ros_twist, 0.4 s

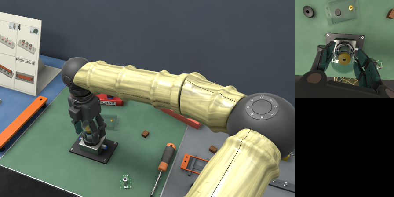R 733 -81 911, 0 1 -100, -47 -88 -1, 60. Camera 156 -339 1613, 72 9 -68, 12 -99 -1

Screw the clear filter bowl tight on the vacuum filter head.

twist: {linear: {x: -0.001, y: -0.001, z: -0.001}, angular: {x: 0.00, y: -0.02, z: 1.91}}
gripper: {position: 0.060}
